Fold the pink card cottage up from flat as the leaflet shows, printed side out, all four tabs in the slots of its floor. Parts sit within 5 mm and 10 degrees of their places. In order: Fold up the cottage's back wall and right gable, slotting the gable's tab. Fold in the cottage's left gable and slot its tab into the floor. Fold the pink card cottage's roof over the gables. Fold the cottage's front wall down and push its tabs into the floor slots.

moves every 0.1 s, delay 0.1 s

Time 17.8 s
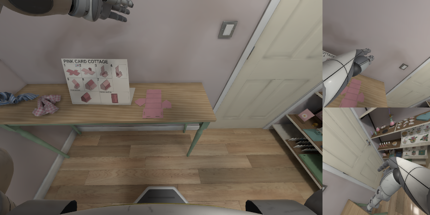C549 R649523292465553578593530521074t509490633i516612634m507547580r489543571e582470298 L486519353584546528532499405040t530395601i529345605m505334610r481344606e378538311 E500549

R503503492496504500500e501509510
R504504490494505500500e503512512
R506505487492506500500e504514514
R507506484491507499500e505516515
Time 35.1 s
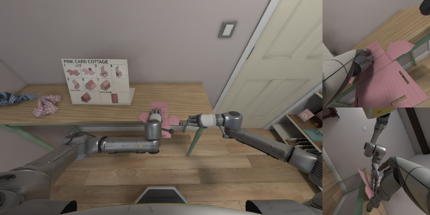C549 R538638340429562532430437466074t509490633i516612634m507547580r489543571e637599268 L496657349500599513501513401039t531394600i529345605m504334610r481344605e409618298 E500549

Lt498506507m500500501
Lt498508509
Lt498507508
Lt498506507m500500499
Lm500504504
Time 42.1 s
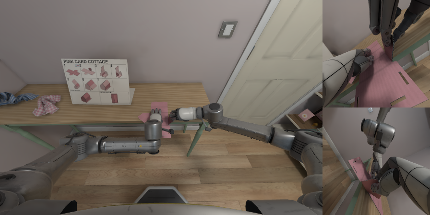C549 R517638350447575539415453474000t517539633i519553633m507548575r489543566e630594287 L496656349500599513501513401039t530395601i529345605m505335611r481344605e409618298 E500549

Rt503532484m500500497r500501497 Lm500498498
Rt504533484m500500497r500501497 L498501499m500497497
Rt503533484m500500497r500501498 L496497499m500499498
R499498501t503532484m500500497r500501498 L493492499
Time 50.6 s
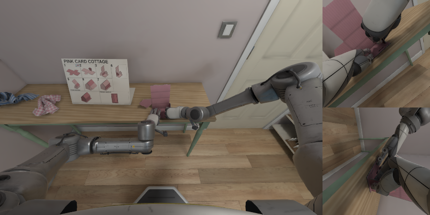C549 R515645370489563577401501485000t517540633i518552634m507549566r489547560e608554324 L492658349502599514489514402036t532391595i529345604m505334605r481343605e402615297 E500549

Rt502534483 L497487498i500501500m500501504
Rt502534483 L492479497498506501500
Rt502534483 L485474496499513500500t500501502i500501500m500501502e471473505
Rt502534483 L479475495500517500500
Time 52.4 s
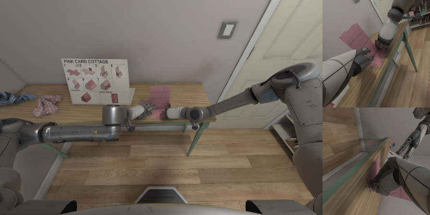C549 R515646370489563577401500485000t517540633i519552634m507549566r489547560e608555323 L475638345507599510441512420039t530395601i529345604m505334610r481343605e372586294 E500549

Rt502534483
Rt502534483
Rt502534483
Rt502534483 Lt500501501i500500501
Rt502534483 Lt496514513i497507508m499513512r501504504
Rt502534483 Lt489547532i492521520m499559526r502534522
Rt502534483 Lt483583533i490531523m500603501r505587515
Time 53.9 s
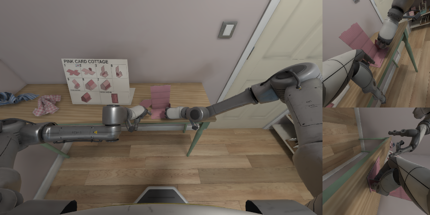C549 R515646370489563577401500485000t517540633i519552634m507549566r489547560e608555323 L475638345507599510441512420073t509510633i517388634m507453581r489457572e372586294 E500549

Rt501534483 L501496502502505502500t501494501i499509501
Rt501534483 L501493505504511506500t502492501i500511501e501482512
Rt501534483 L502489508506517509500t501491500i500510500e501473517
Rt501534483 L502486511508520510500t502490500i500509500e502469518
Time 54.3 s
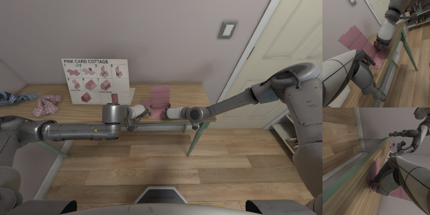C549 R515646370489563577401500485000t517540633i519552634m507549566r489547560e608555323 L475637347504599513434512426062t510504634i516398636m507453580r489456571e372582296 E500549

Rt501534483 L502485511509522511500t502490500i500510500
Rt501534483 L501485511509522511500t502490500i500504500
Rt501534483 L501485512508522511500t501496500i500504500
Rt501534484 L501487513508522511500t501497500i500503500
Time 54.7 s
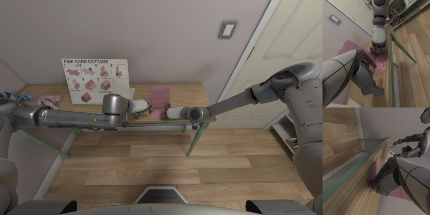C549 R515646370489563577401500485000t517540633i519552634m507549566r489547560e608555323 L476630352494596527412507453044t512491634i516409636m507453580r489456571e373569303 E500549

Rt501534484 L501488515509522511500
Rt501534484 L501490517509522511500t501487499i501513499m500500498r500500498
Rt501534484 L500492519508522512500t500499500i500501500m500499500r500501500
Rt501534483 L500494522508522512500t500501500i500497500m500500501r500500501
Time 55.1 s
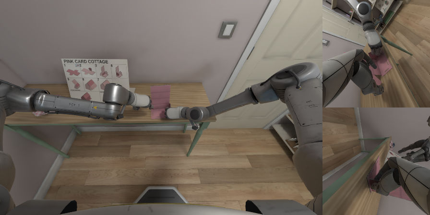C549 R515646370489563577401500485000t517540633i519552634m507549566r489547560e608555323 L476625360489590542401495485035t513485634i516415635m507453580r489456571e376555309 E500549

Rt501534483 L500497524508522511500m500500501r500500501
Rt501534484 L500501525509522511500e522470516
Rt501534484 L502510524508520510500t500501500
Rt501534484 L505519521506516509500
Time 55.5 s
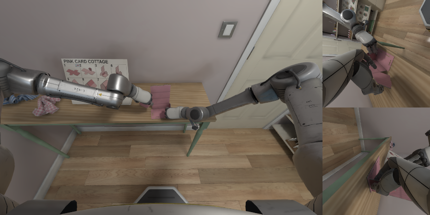C549 R515646370489563577401500485000t517540633i519552634m507549566r489547560e608554323 L476624371491581558404477517037t513486634i516412635m507453580r489457572e384541316 E500549

Rt501534484 L506521512504509505500
Rt501534484 L506520502t500499500i500501500
Rt501534484 L503512491i500502500
Rt501534484 L501503484t500490499i500511499m500500498r500500498
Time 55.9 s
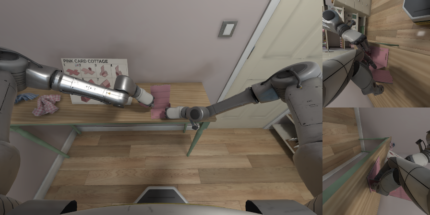C549 R515645369489563577401500485000t517540633i519552634m507549566r489547560e608554323 L478632377494577564410468530038t512487634i516412635m507453580r489457572e391542321 E500549

Rt501534484 L501499482499499499500t500499500i500502500m500500499r500500499
Rt501534484 L503498485498497498500t500504500i500502500m500500501r500500501
Rt501534484 L506498487497497497500i500503500m500500501r500500501
Rt501534484 L508498489496496497500i500506500
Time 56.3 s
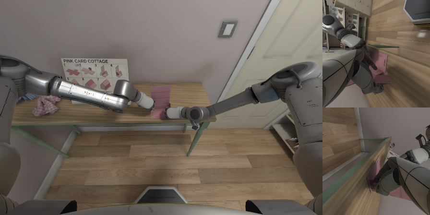C549 R515645369489563577401500485000t517540633i519552634m507549566r489547560e608554323 L479633371494578562409470529034t513485634i516417635m507453580r489457571e388546319 E500549

Rt501534484 L508498491495495496500i500508500
Rt501534484 L508497494495493494500i500505500
Rt501533484 L507497496494491493500i500506500
Rt501533484 L507497498494490492500i500505500
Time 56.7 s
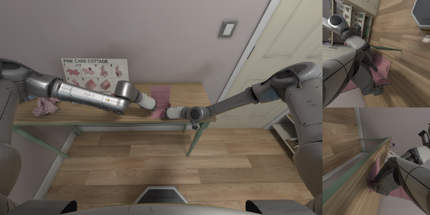C549 R515645369489563577401500485000t517540633i519552634m507549566r489547560e608554323 L483632367495582556405478523033t512489634i517425635m507453580r489457571e387548319 E500549

Rt501534484 L507497499494487491500i500507500
Rt501534484 L507497500494485491500
Rt500534484 L507498500494484491500i500505500
Rt500534484 L506498500495485492500i500505500
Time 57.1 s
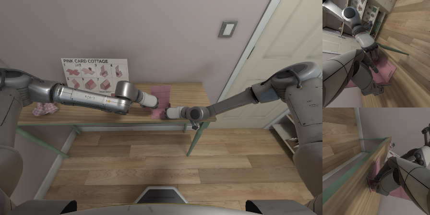C549 R515645369489563577401500485000t517540633i519552634m507549566r489547560e608554323 L486631366496588547400492506030t512489634i517432635m507453580r489457571e385555317 E500549

Rt500533484 L503499500497490495500i500505500
Rt500533484 L501499500i500505500
Rt500533484 Li501505500
Rt500534484 Li501505500
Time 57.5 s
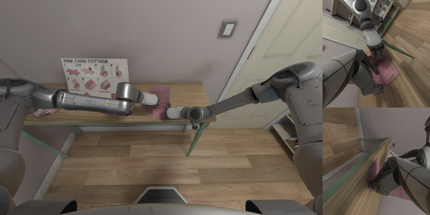C549 R515645369489563577401500485000t517539633i519552634m507549566r489547560e608554323 L487631366496591541400500490027t512489634i517438636m507453580r489457571e385562316 E500549

Rt500533484 Lt501495500i501505499
Rt500533484 Lt501484499i501510496m500500498r500500498
Rt500533484 Lt503471495i504521489m500500496r500500497
Rt500533484 Lt503461489i506529481r500500497
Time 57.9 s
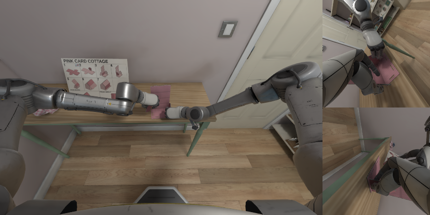C549 R515645369489563577401500485000t517539633i519552634m507549566r489547560e608554323 L487631366496591541400500491018t513484634i518446634m507453580r489457571e385562315 E500549

Rt500533484i508464474 Lt502469490i505522485m500500497r500500497
Rt500533484 Lt502475492i504518491m500500497r500500497
Rt500534484 Lt502474492i504520490m500500497r500500497
Rt500534484 Lt502472490i505522487m500500497r500499497
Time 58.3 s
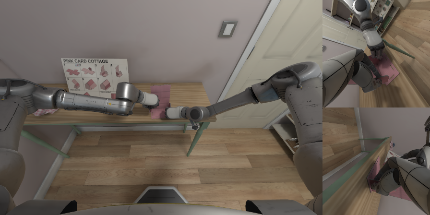C549 R515645369489563577401500485000t517539633i519552634m507549566r489547560e608554323 L487631366496591541400500491000t515470632i520458630m507453575r489457567e385562315 E500549

Rt500534484 Lt503467487i505524483m500500497r500499497
Rt500534484 Lt504464485i506525481m500500497r500499497
Rt500534484 L502500500t504464485i506524482m500500497
Rt500534484 L508501498503499500500t504464485m500499497r500499498
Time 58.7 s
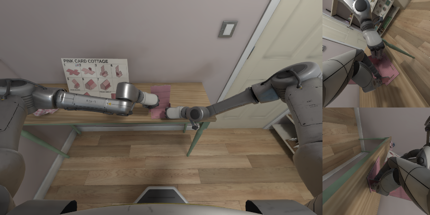C549 R515645370489563577401500485000t517539633i519552634m507549566r489547560e608554323 L487631366496591541400500490000t515471633i521460630m507453571r489456563e385562316 E500549

Rt500534484 L515503496507499500500t504464485
Rt500534484 L513507495511499501500t504464485m500499499r500498499
Rt500534484 L507510494514500501500t504464485i506525481
Rt500534484 L503512494517501502500t504464485i506526481
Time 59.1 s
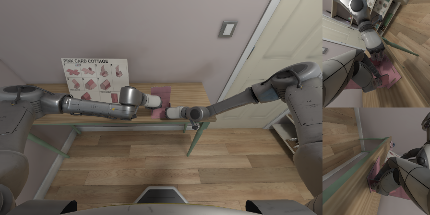C549 R515645369489563577401500485000t517539633i519551634m507549566r489547560e608554323 L491632365494587550401500489000t515471633i520458631m507452568r489454561e387570315 E500549

Rt500534484 L502514494518501502500t504464485
Rt500534484 L502515495518500502500t504464485
Rt500534484 L502515496517500502500t504465485i506527480e504536482
Rt500534484 L502513497515501501500t504465485
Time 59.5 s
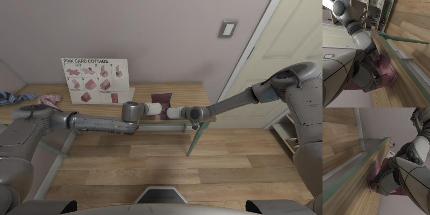C549 R515645370489563577401500485000t517539633i519551634m507549566r489547560e608554323 L492636364492571570401500488000t515471633i520458631m507452568r489453560e387587308 E500549

Rt500534484 L502511498512501501500t504465485
Rt500534484 L501508499507500501500t504465486
Rt500534484 Lt504465486
Rt500534484 Lt504465486
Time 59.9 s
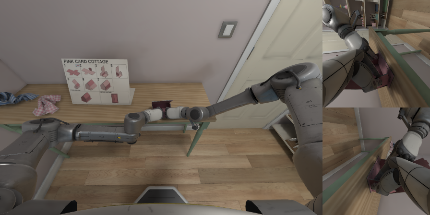C549 R515646370489563577401500485000t517539634i519551634m507549566r489547560e608555323 L492640365491558581401500488000t515471633i520458631m507452568r489453560e388598303 E500549

Rt500534484 Lt504465486
Rt500534484 Lt504465486
Rt500534484 L499503499t504465486
Rt500534484 L498504499t504465486
Rt500534484 L499504500t504465486
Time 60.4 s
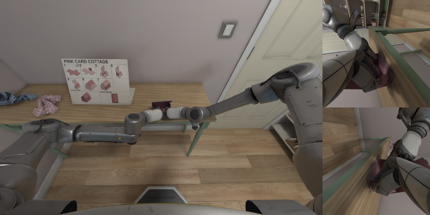C549 R515646370489563577401500485000t517539634i519551634m507549566r489547560e608555323 L492641365490557581401500488000t515470633i520458631m507452568r489453560e388598302 E500549

Rt500534484 L500504500t504465486
Rt500534484 Lt504465486
Rt500534484 L499503499t504465486
Rt500534484 L498503499t504465486
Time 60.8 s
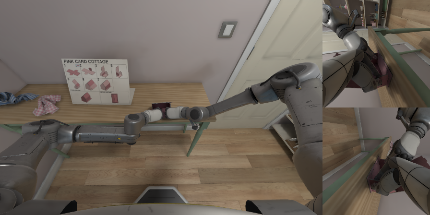C549 R515646370489563577401500485000t517539634i519551634m507549566r489547560e608555324 L491641365491557581401500488000t515470633i520458631m507452568r489453560e388598302 E500549

Rt500534484 L497503500t504465486
Rt500534484 L497504499t504465486
Rt500534484 L496504499t504466486
Rt500534484 L497503499t504466486i507528479
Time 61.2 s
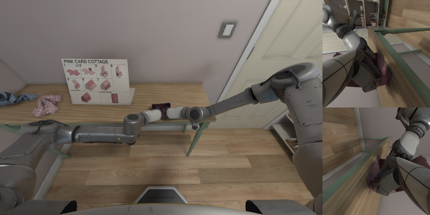C549 R515646370489563577401500485000t517539633i519551634m507549566r489547560e608555324 L490642365491557581401500488000t515470633i520457631m507452568r489453560e387598301 E500549

Rt500534484 L497503499t504466486
Rt500534484 L498504500t503467486
Rt500534484 L499505500t503467486i507529478
Rt500534484 L501506501t503467486
Rt500534484 L501507501t503467486
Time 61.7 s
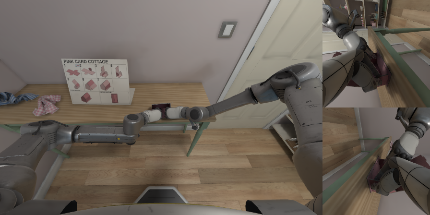C549 R515646370489563577401500485000t517539634i519551634m507549566r489547560e607555324 L490642365491557582401500488000t515470633i520457631m507452568r489453560e387599301 E500549

Rt500534484 L501505501t503466486
Rt500534484 L501504500t503465486i506527480
Rt500534484 Lt503465486
Rt500534484 Lt503465486
Rt500534484 Lt503465486
Rt500534484 Lt503465486
Rt499528488i506470481 Lt503471490i505523484
Rt499511496i502488494m500500501 Lt501489497i502509495
Rt500499500i500501500m500500501 Lt500501500i500499500
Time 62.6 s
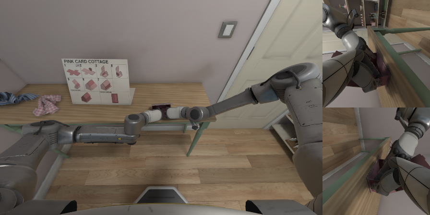C549 R515646370489563577401500485000t517539634i519551634m507549566r489547560e608555324 L491642365490557582401500488000t515471633i520458631m507452568r489453560e388599302 E500549

Rm500500501
Rm500500501
Rt500500499i500501500m500500499 Lt500499500i500500501
Rt500499500i500502500m500500499 Lt500501499i500498501
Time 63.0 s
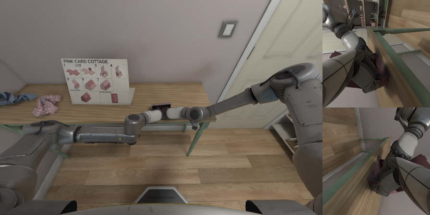C549 R515647369489564576401500485000t516536634i519553634m507549567r489547560e608555323 L491643365491558581401500488004t515474633i520456631m507452568r489453560e388599301 E500549

Rt499495500i498510500m500498503r500499503 Lt499504500i498490502m500501503r500501503
Rt499491500i498518500m500499504r500498506 Lt499506500i497480503m500501507r500501505
Rt499493500i498522500m500500507r500497507 Lt499504501i496477503m500502508r500501506
Rt499497500i498516500m500497508r500498506 Lt500501501i498483502m500502505r500501506
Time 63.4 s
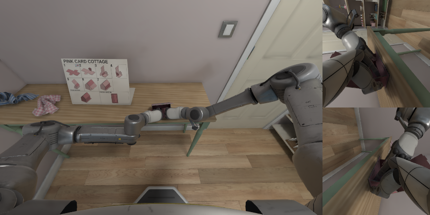C549 R515647369489564576401500485012t515529634i517567634m507548570r489545565e608555323 L491644365491558581401500489015t514478633i518442634m507453573r489454564e388599301 E500549

Rt500501500i499503501m500499508r500499504 Lt500498501m500501504r500502505
Ri500496501m500500506r500500503 Lt501497500r500502504
Rm500500502 Lt501497500
Ri500497501m500501502 Lt501497500m500499502
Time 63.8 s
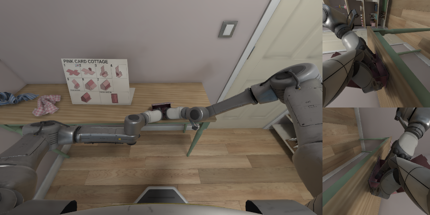C549 R515647369489564576401500485015t515529634i516574635m507547579r489543571e608555323 L491644365491558581401500489019t514477634i517429635m507454578r489457571e388599301 E500549

Lt500497500
Ri500499500 Lt500497500
Lt500497500
hold
hold
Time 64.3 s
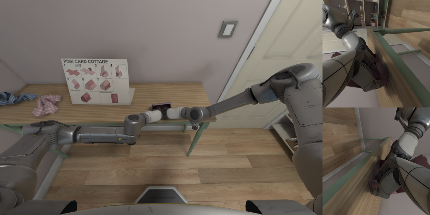C549 R515647369489564576401500485014t515529634i516572635m507547580r489544571e608555323 L491644365491558581401500489015t515472634i517429635m507453580r489457571e388599300 E500549

R500499498 Lt500499500
R502495492 L498496493
R505489485 L495493486
R506483479 L495488478t500499500
R506480476499500501500e508482496 L496485473500501499500t500501500i500497500e489494495
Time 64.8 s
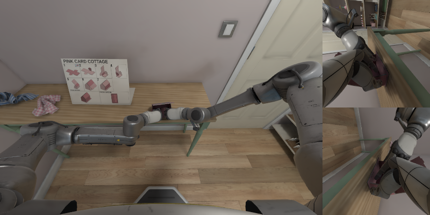C549 R516645366489564576401500485014t515529634i516572635m507547580r489544571e609553322 L490642362491558581401500489014t515471634i517429635m507453580r489457571e386599299 E500549

R510481480493503505500 L495482470499509492500t499505500i499494500
R516483487486507510500t500498500i500503500 L494479469498518485500t499508500i500491500
R517487493480509514500t499494500i500506500 L493479469497523480500t499510500i500490500
R516490499476510517500t499491500i500509500 L494480471497525478500t498511500i500489500
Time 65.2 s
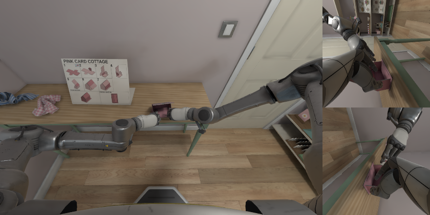C549 R521637358487571569401491491015t515529634i516573635m507547580r489544571e618547317 L489635349508559580401512502022t514476634i516423635m507453580r489457571e376595291 E500549

R517493503474511518500 L495480473497525479500t498511500i499489500
R519494504474511518500 L496479476497525479500t498511500i500489500
R520494504475511518500 L501475485497524478500t498511500i500490500
R518495505475511519500 L506471494495520478500t498511500i500490500
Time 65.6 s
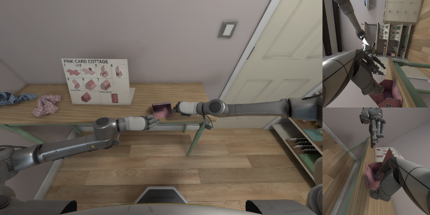C549 R527634357476588541407467515028t514520634i516581635m507547580r489544571e634564299 L488625337554553565416542535043t512489634i516408635m507453580r489457571e366600272 E500549

R514495509475512519500 L510470499489504482500t498510500i500490500
R509495513475512519500 L513470501482486488500t498510500i500490500
R502496514475512518500 L515469499479478492500t498510499i500490499
R497498515475512518500 L515469499478476493500
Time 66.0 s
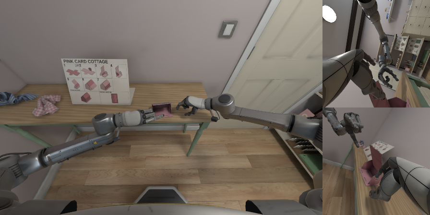C549 R532632360455589512423455545028t514520634i516582635m507547580r489544571e637579289 L493612335571546554433567531065t510504634i516394636m507453580r489457571e370607268 E500549

R494499516475511518500 L515471505478476492500
R494500515475511518500 L515475511478476492500
R494500515475512518500 L516481518478476493500
R493500514475512517500 L516487523478476493500
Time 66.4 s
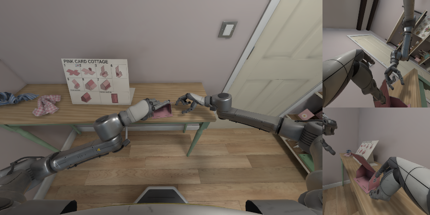C549 R530631366433573489445461573028t514520634i516582635m507547580r489544571e633586291 L499601338556559558438577482073t509510633i516389635m507453580r489457571e380616271 E500549

R493501513475512517500 L515491526478475493500
R493501512476512517500 L514492527478475493500
R494501509480510514500 L515492527478476493500
R495500506486507510500e491513500 L515493527478476494500
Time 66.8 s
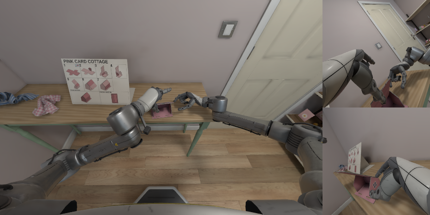C549 R526630372414545479467482593028t514520634i516582635m507547580r489544571e628593292 L505597349543573553461568438073t509510633i516389635m507453580r489457571e404626283 E500549

R497500503493504505500e494509499 L512494522482480495500
R498499500 L508495516487485497500
R498498498500500500500 L504496508493492498500
R498499498500500500500
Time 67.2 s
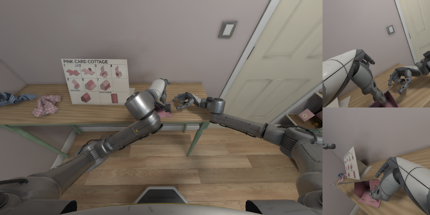C549 R524630374408534479475492597028t514520634i516582635m507547580r489544571e625596291 L510596359536583543487550414073t509510633i516389635m507453580r489457571e427627293 E500549

L499499499500499500500
hold
hold
Li501499499m500500503r500500501
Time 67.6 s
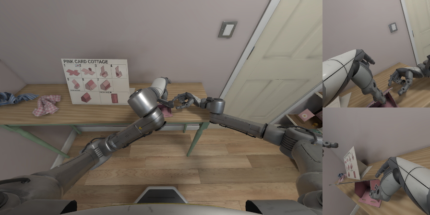C549 R524630374408534479475492597028t514520634i516582635m507547580r489544571e626596291 L510596360536584542489548413073t509510633i516389635m507453580r489457571e430627294 E500549

Li504498500m499499519r500501512
Li507498500m498478543r499492538
Li507497499m499444548r497455556
Lm501445530r499437543
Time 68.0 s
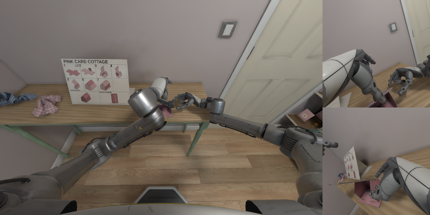C549 R524630374408534479475492597028t514520634i516582635m507547580r489544571e625596291 L510596360535584542489548413075t509510633i520389635m506450605r489458589e430627294 E500549

Lm502465508r501445517
Lm501482500r501475501
Lr501488498
hold
